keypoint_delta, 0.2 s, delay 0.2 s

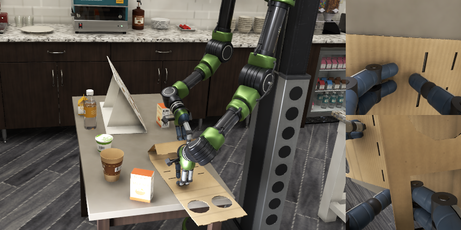R 103 736 1467, 23 80 -55, -31 60 74, 0, tips 0 -19 143, 12 -4 144, -12 -4 144. L 77 788 1290, -13 94 31, -37 -33 87, 13, tips 0 15 145, 12 -15 147, -12 -15 147. Base. Camera 811, 2 38 92, 100 -6 0

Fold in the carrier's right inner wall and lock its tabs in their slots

R523492443475541558473529563t500515494i500488493m500487493 L502512501491491523509508481t500500500i500477506m500476505 B500500500
